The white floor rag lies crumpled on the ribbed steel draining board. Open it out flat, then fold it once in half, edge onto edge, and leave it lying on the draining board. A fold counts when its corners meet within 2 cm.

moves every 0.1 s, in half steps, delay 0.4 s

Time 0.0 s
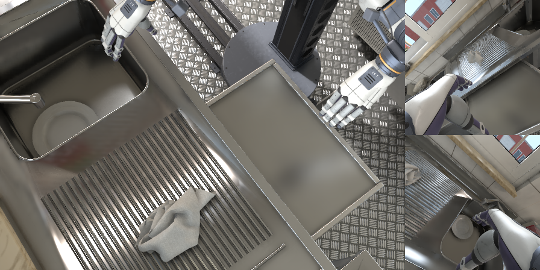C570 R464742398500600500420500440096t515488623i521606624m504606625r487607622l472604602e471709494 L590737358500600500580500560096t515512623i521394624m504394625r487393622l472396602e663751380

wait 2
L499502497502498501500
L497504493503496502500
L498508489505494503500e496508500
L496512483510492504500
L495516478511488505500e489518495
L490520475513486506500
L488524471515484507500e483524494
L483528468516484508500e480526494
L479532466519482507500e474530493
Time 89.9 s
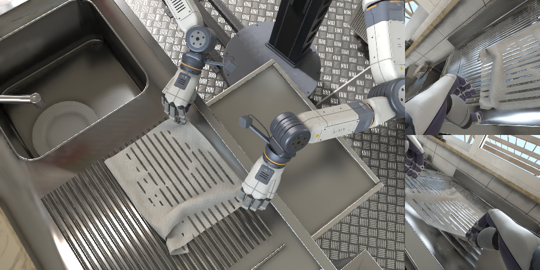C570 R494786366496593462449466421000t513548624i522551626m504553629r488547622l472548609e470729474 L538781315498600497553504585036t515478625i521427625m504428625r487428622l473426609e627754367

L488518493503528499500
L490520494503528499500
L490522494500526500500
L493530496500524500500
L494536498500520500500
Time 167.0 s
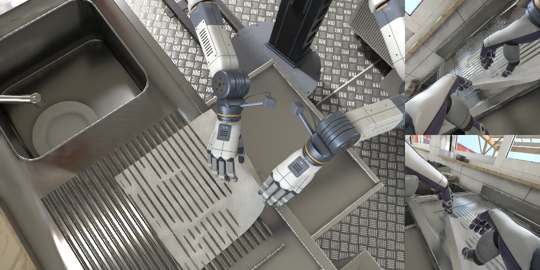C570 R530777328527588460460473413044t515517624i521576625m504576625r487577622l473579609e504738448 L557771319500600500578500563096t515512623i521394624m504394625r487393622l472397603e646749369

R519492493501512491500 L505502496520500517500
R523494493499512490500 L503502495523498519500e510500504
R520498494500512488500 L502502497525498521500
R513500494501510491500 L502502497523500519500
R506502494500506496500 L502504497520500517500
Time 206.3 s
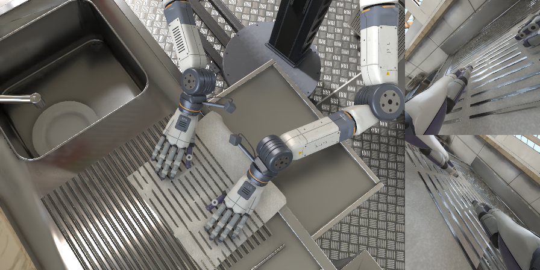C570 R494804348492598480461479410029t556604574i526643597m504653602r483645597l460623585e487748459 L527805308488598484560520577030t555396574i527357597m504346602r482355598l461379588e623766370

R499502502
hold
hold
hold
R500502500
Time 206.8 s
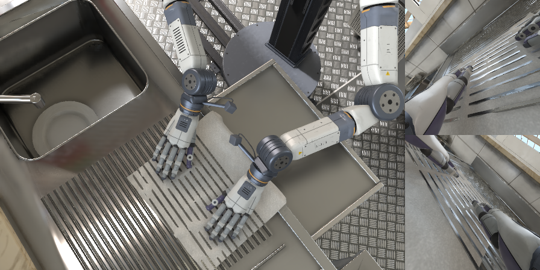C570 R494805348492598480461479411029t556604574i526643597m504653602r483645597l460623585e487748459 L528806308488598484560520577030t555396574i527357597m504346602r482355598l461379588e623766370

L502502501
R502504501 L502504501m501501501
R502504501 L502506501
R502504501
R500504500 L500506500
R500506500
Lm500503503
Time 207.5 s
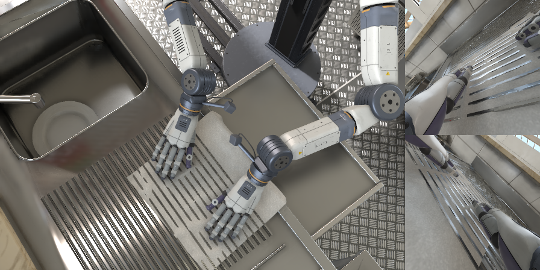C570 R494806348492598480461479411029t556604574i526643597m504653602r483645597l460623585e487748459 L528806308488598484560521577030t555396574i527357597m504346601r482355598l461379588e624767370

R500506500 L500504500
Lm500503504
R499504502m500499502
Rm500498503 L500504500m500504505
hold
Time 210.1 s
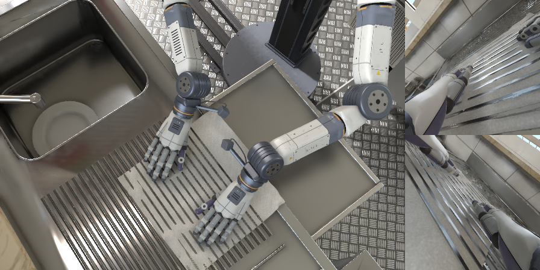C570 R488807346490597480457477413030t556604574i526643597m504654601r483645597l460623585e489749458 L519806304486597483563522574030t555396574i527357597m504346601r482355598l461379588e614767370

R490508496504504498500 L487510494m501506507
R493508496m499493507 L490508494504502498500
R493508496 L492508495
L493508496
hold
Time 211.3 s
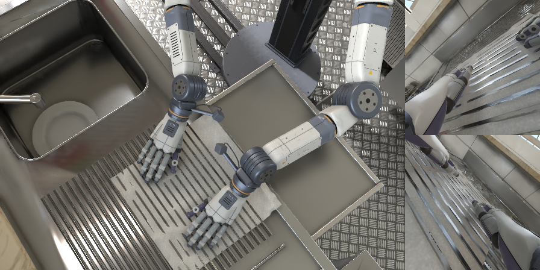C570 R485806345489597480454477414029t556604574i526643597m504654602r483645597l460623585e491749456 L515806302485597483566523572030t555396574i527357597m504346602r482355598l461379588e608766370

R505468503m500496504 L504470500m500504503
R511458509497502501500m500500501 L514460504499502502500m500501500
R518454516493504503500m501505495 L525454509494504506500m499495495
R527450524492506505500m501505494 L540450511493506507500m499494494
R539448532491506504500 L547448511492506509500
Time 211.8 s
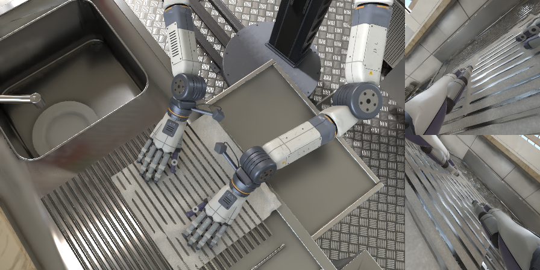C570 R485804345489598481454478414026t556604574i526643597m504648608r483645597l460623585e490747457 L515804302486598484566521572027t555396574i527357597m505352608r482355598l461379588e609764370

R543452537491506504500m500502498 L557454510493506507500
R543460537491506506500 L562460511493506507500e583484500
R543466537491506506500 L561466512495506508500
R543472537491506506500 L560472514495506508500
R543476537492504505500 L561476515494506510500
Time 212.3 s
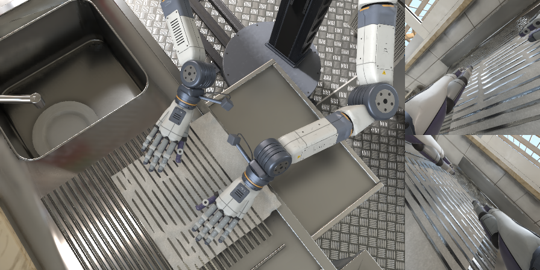C570 R491792350486596475451472417029t556604574i526643597m504653602r483645597l460623585e482741461 L523792304480596480567528569030t555396574i527357597m504347603r482355598l461379588e624762368

R543476537491504506500 L567478514492506509500
R546478539491504506500 L570480516492504509500
R548482540491504506500 L573482520495504508500
R546486539494504506500 L570486521495504508500
R543488537494504506500e505504496 L565488520496504507500
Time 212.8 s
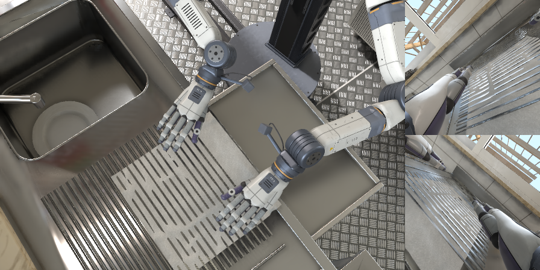C570 R501784359480593468449462423029t556604574i526643597m504653602r483645597l460623585e479737464 L538784307472593475568538563030t555396574i527357597m504347602r482355598l461379588e644759371

R539492532494504506500 L553494517494504506500
R531496526495504504500 L542496512497504505500
R520500517 L528502508498502503500
R509498508499500502500 L519500503
R503500502
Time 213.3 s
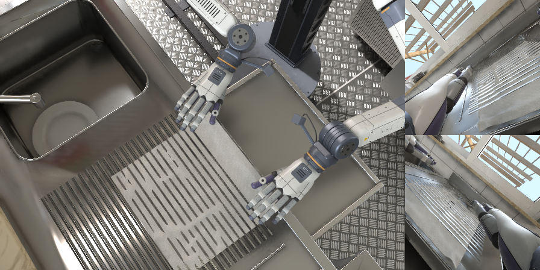C570 R512779368474589462449454428029t556604574i526643597m504653602r483645597l460623585e479737464 L555780312465589470567546558030t555396574i527357597m504347602r482355598l461379588e663750378

hold
hold
hold
R500500500
hold
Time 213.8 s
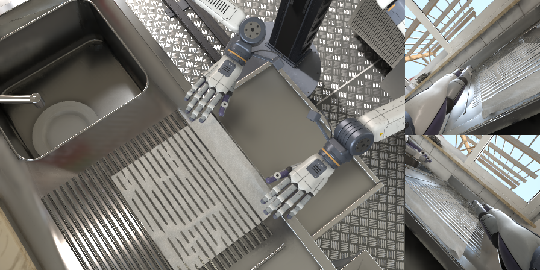C570 R515779372472587460449451429029t556604574i526643597m504653602r483645597l460623585e480737463 L560779313463588469567548557030t555396574i527357597m504347602r482355598l461379588e667747380

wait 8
Lt503502501i500502502l500500499
Lt519519511i498510510m500506506r500502502
Lt521548530i496518517m500521516r502511510l501501501
Lt499575543i495526520m500536520r504523518l505505505
Lt456588538i496526516m500535514r504529518l507507507
Lt442568520i498518510m500522507r503518510l508509507
Lt461536504i499510504m500511502r502515506l505506505
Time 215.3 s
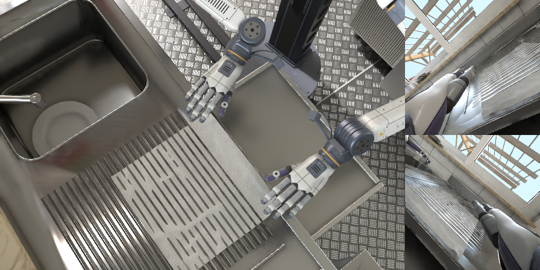C570 R515779372472588461449452429029t556604574i526643597m504653602r483645597l460623585e480737463 L560779313463588469567548557040t573416587i525366607m504355610r483359601l461381591e667747380

Lt484518497i500504502l503504503
Lt492508498l502504503
Lr500502501
Rt502498501i500499501
Rt517483510i499492509m500495505r500498502
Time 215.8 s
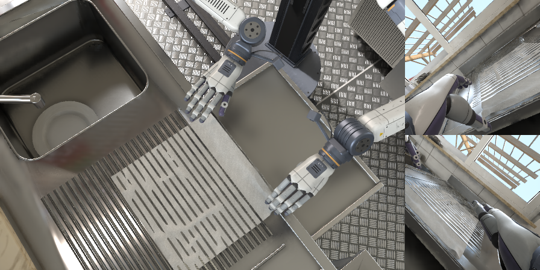C570 R515779372472588461449452429029t556604574i526643597m504653602r483645597l460623585e480737463 L560780313463588469567548557096t521508625i521394624m504393625r488391621l470393600e667747380

Rt522455528i497484516m500484514r501490510l502498504
Rt503428542i495469523m500469519r503478517l505495507
Rt461412540i496476516m500464516r504472518l508489512
Rt445431523i498480510m500472509r503481511l509487512
Rt454460505m500485503r502485507l506491507
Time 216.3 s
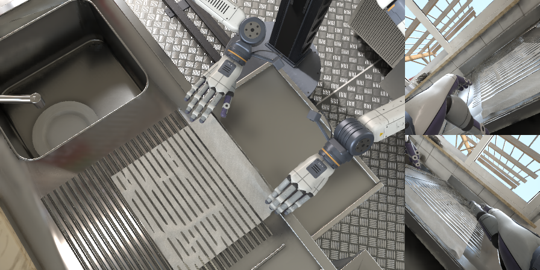C570 R515779372472588461449452429040t572586586i525636606m504647609r483641601l460622586e480737463 L560779313463588469567548557096t516512623i521394624m504393625r488393622l472396602e667747380

Rt477480497r501490504l503494504
Rt490490497l501497503
R500502500t496501500i500497500m500494500r500493501l501496503 L500502500t499494501i500505501m500506500r500505500l500503502
R498504499500502500500i500498500 L499504502499500502500
R498510499497502501500m500494500r500496500 L497510501i500505501m500506500r500504500l500503502
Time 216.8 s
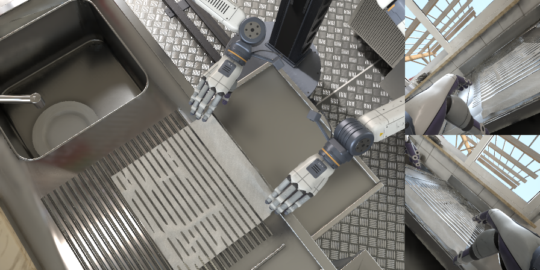C570 R515779372472588461449452429096t519493625i521602625m504607625r487609621l471606601e480737463 L560779313463588469567548557096t516512623i521394624m504393625r488393622l472396602e667747380

R498518496496502502500t500508501m500499500r500497500l501498501e506502494 L493516500496500502500r500502500l500502501
R499528494495504504500t500501500i500505498m499498500l500499500e512496489 L491526499495498504500
R498534492494506506500t500506501i500504499m500497500l500499501e517490485 L488534500494498506500
R499540494494506506500t500514501i500499500m500494500e520496484 L488536500496498507500e493526503
R499542494494506506500t499497499i500503498m500501500l501498501e520504484 L490538501494498506500
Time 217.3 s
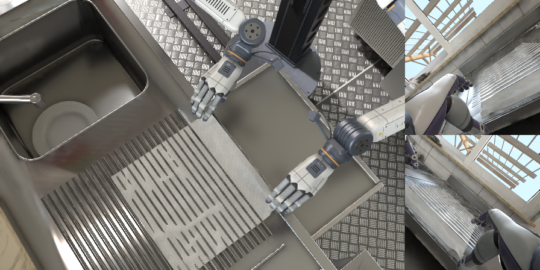C570 R515781371471587460448450430088t515495625i521596627m505600625r487601622l472601604e480738463 L559781313462587468566549556091t515506624i521400625m504400625r488399622l472399604e667748380

R498542496492504505500i500505498m500502500l500499500e520502484 L493536500494498506500
R497542498495504504500e520498484 L494540501494498506500e494538510
R495534497496504502500i501507498l500500501e519494486 L495534497
R495532497e516496489 L495534497498498503500
R494536498 L495540497e486530508
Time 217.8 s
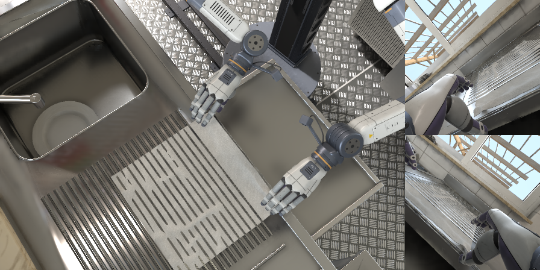C570 R514790370465583457447444436084t515498625i520595627m504599625r487600622l472599605e485737459 L557790313459583464563555555091t515506624i521401626m504400625r488399622l472400605e666757380

R494526494 L494530494
R496518495 L496518495
R500518500 L498518499
R501508498l500501500 L498508499
hold
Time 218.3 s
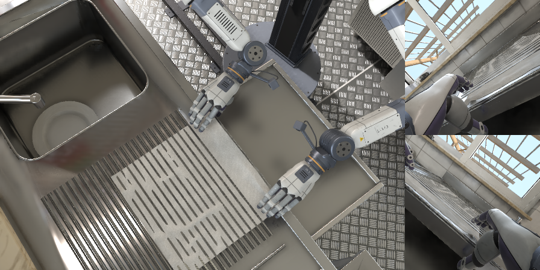C570 R513798369464582456447443437089t514494624i521598627m504599625r487600622l472598605e488737456 L555798312457582462561558555091t515506624i521401626m504400625r488399622l472400605e664763381

Rl500501500
hold
hold
R500502500
R498504499 L501502498
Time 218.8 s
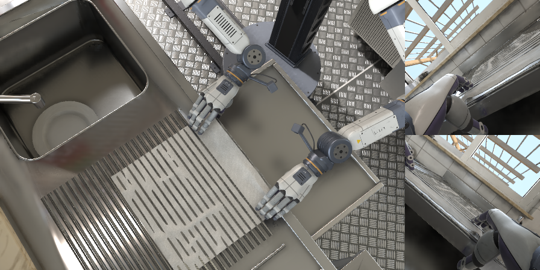C570 R513800368464582456447443437089t514494624i521598627m504599625r487600622l472599605e489738456 L555800312457582462561558555091t515506624i521401626m504400625r488399622l472400605e663765382

R499506502 L501504498
R499506502 L501506498
R500506500 L498506499
L498506499
R500502500
Ri500504498
Ri500504497
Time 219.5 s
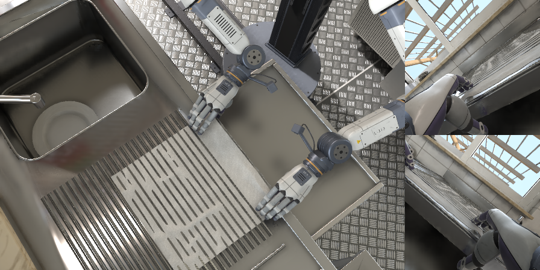C570 R513802368464582456447443437089t514494624i521598627m504599625r487600622l472598605e489739456 L555801312457582462561558555091t515506624i521401626m504400625r488399622l472400605e663766382

hold
Ri500500498
Ri500499500
Ri500499501
hold
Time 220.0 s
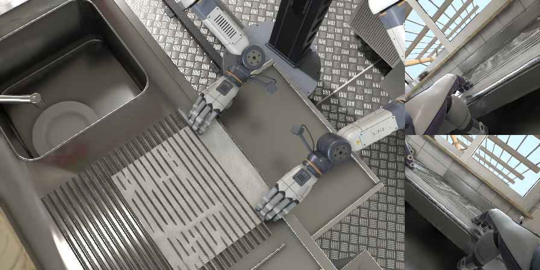C570 R513802368464582456447443437090t514494624i521600626m504599625r487600622l472598605e489739456 L555802312457582462561558555091t515506624i521401626m504400625r488399622l472400605e662766382

R502502501 L500502500
L502502501
R506502502 L503502502
R507502504 L507502504
R508502505 L508502505
R508502505 L508502505
R510504506 L510502506
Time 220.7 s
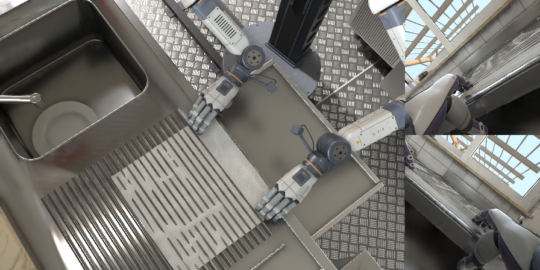C570 R513802369464582456447443437091t514494624i521600625m504599625r487600622l472598605e489739456 L555802312457582462561558555091t515506624i521401626m504400625r488399622l472400605e663766382

R510504506 L510502506
R509504508 L510504506
R510504506m500499501 L507504507
R508506505i500499501 L509504508
R507506504i500498501 L508506505i500501500m499501501
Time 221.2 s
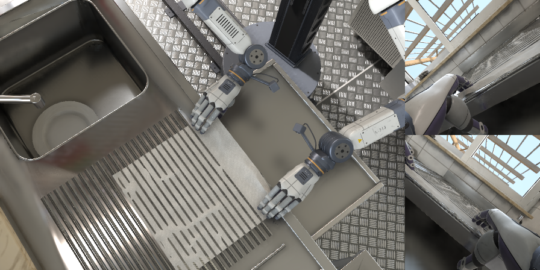C570 R515803370464582456447443438091t514494624i521600625m504600625r487600622l472598605e490740456 L557802313457582461561558555091t515506624i521400626m504400625r488399622l472400605e665766383

R507506504m500497500 L507506504
R505506503i500496501m500496500 L503506502i500502500
Rm500496500 L502506501501500498500
R502508501m500495501 Lm500503500
Ri500495501 Li500503501
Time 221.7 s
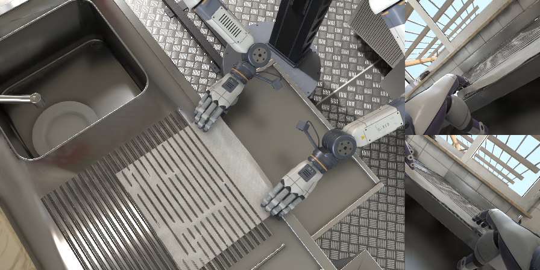C570 R517803371463582455447442438093t514494624i521602625m504602625r487600622l472598605e491740455 L559803315457581461561558554092t515506624i521399625m504399625r488399622l472400605e667766385

Lm500504500
Ri499494501m500494500
Li500504501m500504500
Rm500494500
R502506501i500494501m500494501 L503506499
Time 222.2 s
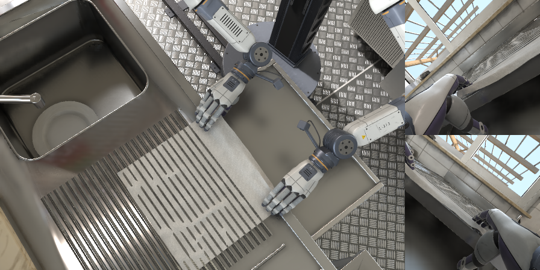C570 R518803372463581455447442438093t514494624i521601625m504602625r487600622l472598605e491740455 L560803315457581461561558554092t515506624i521399625m504399625r488399622l472400605e667766385

R503506502 L506506502
R505506503 L507508504m500503501
L507508504i500504501
R506506502 L505508503
R506506502 L505506503i500505501
R506506502i500495502 L505506503
R505506503 L507506504m500504500r499502500
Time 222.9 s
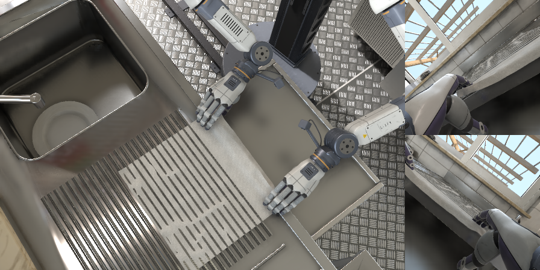C570 R518803373463581455447442438090t514494624i521599625m504600625r487600622l472598605e491740455 L561803316457581461561558554092t515506624i521400625m504400625r488399622l472400605e668765386

R505506503 Lm500505500
Ri501494501 Lr499503500
Li501506501r500504500
Ri501493501 Lm500506500r500505501
Rm499495501 Lm500507500
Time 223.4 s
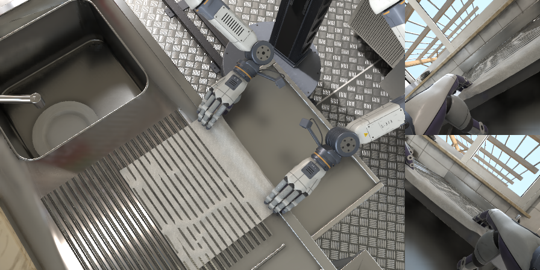C570 R519803373463581455447442438091t514494624i521601626m504600625r487600622l472598605e491740455 L561803317457581461561558554092t515506624i521399625m504399625r487397621l472400605e669765386

L504506500i500506502
R506506502 L503506499r500506501
R506506502503498499500 L499508497i500507502
R504506500 L496508495m501507500
R503504499i500492501 L496508495503498499500m501506501r499505501
R503504499503498499500i500492502 L496508495
R503500499i500492502m501496500 L498506496
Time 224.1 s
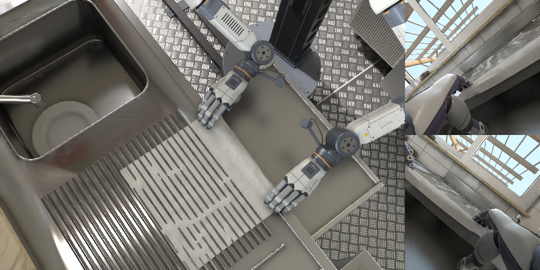C570 R519802373463581455447442438091t514494624i521601625m503600626r487600622l472598605e491740455 L561802316457581461561558554091t515506624i521400626m504400625r488399621l472400605e669764386

R501494498e492500505 L498498496i499504500m500502500
R499488497 L498492496i499503500r500501500
R498484496m500499500 L498486496m499500500r501499500
R498480496m500503500e491496506 L499480497i500499500m499498501r501497500
R495482497i500498500 L501478498i500496499m500496500r501497500
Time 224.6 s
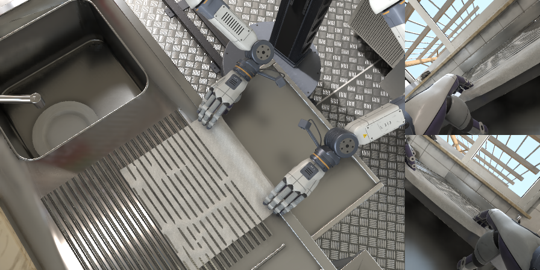C570 R519802373463582456448442437089t514494624i521599626m504597626r487600622l472598605e491739455 L560802316457581461561558555087t515506624i521404626m505404626r487403622l472400605e668765385

R494486498i500504499m500503499 L501480498i500496499
R495490497i500506499m500502500 L500488500r500499499
R498492499i500506499m500501500e495502504 L500492500
hold
R500500500
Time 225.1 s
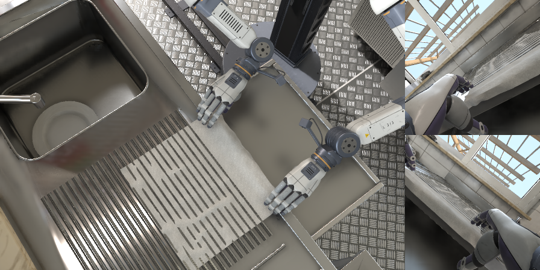C570 R518798372464582456448443437087t514494624i521594627m504599625r487600622l472598605e489739456 L560797315457582462561557555090t515506624i521402625m504401626r488401622l472400605e668761384

hold
hold
R500500500
hold
Rt501513501i500489500m500488500r500489500l500490504 Lt500487500i500512500m500511500r500513500l500506503
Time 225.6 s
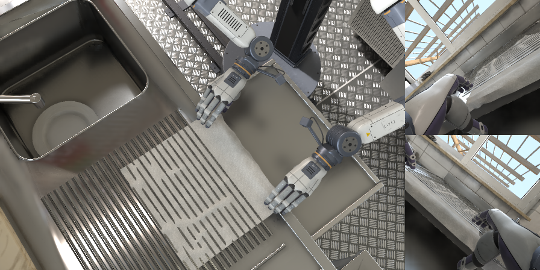C570 R518797372464582456448443437091t514494624i521599626m504600625r487600622l472598605e488739457 L560796315457582462561557555090t515506624i521401625m504401626r488400621l472400605e668760383

Rl500489504
Rt500512500i500490500m500489500r500489500l500489502 Lt500488500i500511500m500511500r500513500l501508503
Rt500509500i500490500m500488500r500489500l500490500 Lt500488500i500512500m500512500r500513500l501510502
Rt500510500i500489500m500488500r500489500l500492499 Lt500488500i500512500m500512500r500511500l500511501
Rt500510500i500490500m500495500r500490500l500497499 Lt500495500i500502500m500501500r500503500l500508501
Rt500502500i500495500m500496500r500495500l500498500 Lt501483498i500507499m500504499r500502500l500507500
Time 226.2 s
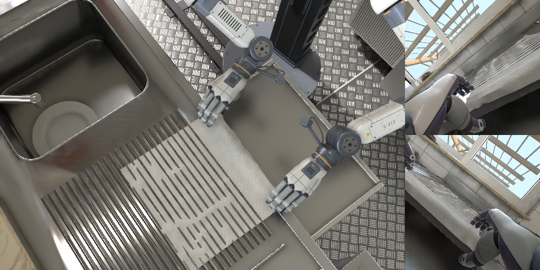C570 R518797372464582456448443437067t515506625i521588626m504588625r487589622l473586610e488739457 L560796315457582462561557555066t515493624i521413625m504412626r488413621l472407608e668760383

Rt500502500i500497500r500497500l500499500 Lt500498500i500503500m500502500l500505500
Rt500502499i500497499r500494500l500494500 Lt501485497i500512498m500508498
Rt501513498i500492499m500496499r500493500l500494500 Lt500506501i500499500m500502500
Rt500501500i500501500m500499500r500501500l500501500 Lt500506501
Ri500503500l500504500
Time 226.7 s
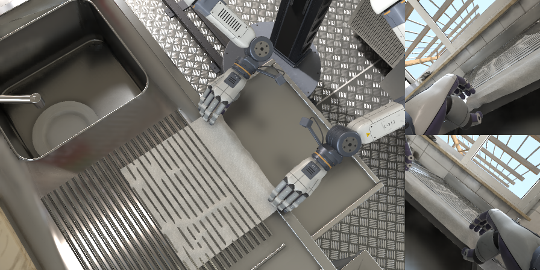C570 R518797372464582456448443437045t515516625i521576626m504576626r488576622l472578609e488739457 L560796315457582462561557555037t515476624i521426625m504422625r488423621l473421609e668760383

Ri500504500
Ri500501500m500501500
hold
hold
hold
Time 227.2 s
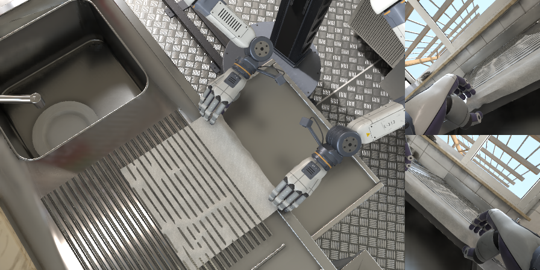C570 R518797372464582456448443437042t515518625i521575625m504575625r487576622l472577609e488739457 L560796315457582462561557555042t515481624i521425625m504425625r488424621l473422609e668760383

hold
R500500500496500502500e505490496 L500502500496500502500
R500502500494500506500e513482491 L500502500493500507500
R503502499491500506500e520476487 L501502503491500511500e504534519
R503502499490500508500e525472483 L503498502489500514500
R502500501489500510500e529470480 L503496502486500515500
R502506504488500511500 L502508504486500515500
R503504502486500510500 L502508501486498515500e490580541
R502504501486500510500e535484482 L502506501485500516500
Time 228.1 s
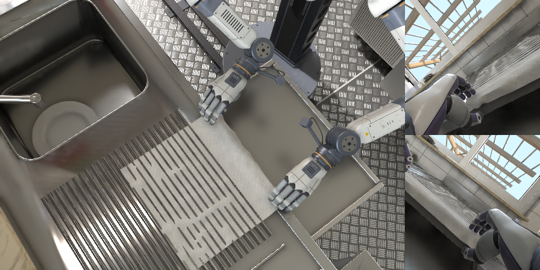C570 R518797372461578452450438440042t515518625i521575625m504575625r487576622l472577609e492734454 L560796315452577457557564551042t515481624i521425625m504425625r488424621l473422609e669766386

R500502500488500511500e538482481 L500502500485500516500
R498498499488500511500e537482483 L500500500485500516500
R497500498489502510500e533492485 L498502499486500515500
R495500497489502510500 L497502498487500513500
R496498495490500508500e523496491 L496498495488500511500
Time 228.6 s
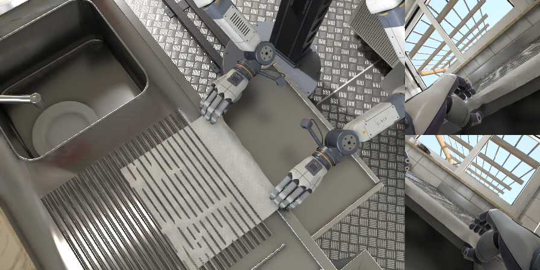C570 R518797372454568443457427447042t515518625i521575625m504575625r487576622l472577609e500730450 L560797315443564448548577543042t515481624i521425625m504425625r488424621l473422609e667784397

R497498498492500505500 L497500498492500509500
R497498501495500504500 L498500499496500507500
hold
L500500500499500502500
hold
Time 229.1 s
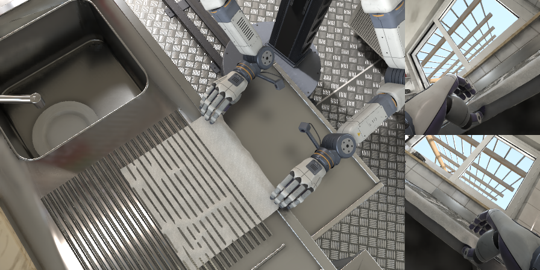C570 R517797371449560438462420454042t515518625i521575625m504575625r487576622l472577609e506729447 L559796314437552442539585534042t515481624i521425625m504425625r488424621l473422609e659797405

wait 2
R500498500
hold
R499494502 L499496502
R499492502 L501494503499500502500
R499490502 L502492501
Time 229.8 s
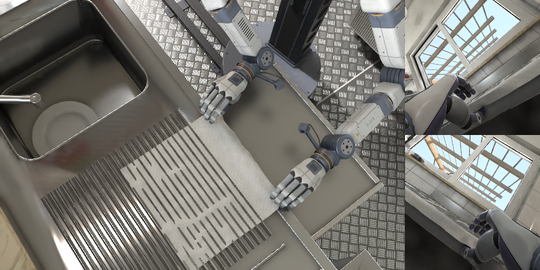C570 R517797371449559437463419455042t515518625i521575625m504575625r487576622l472577609e506729447 L559796314436550442538586533042t515482625i521425625m504425625r488424621l473422609e658799406

R502492501 L502492501
R503492502 L503490499
R503494502 L504492500
R503492502 L504494500
R502492501 L503494502
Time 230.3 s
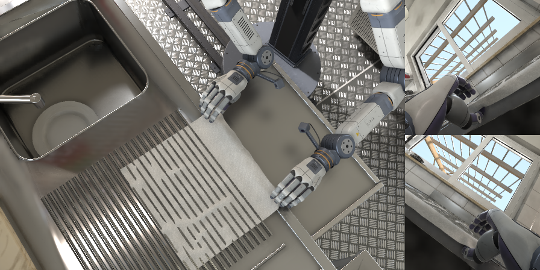C570 R517795371449559437463419455042t515518625i521575625m504575625r487576622l472577609e506728447 L559795315436550442537587533042t515482625i521425625m504425625r488424621l473422609e658799406

L503496502
R500498500 L502496501
hold
hold
hold
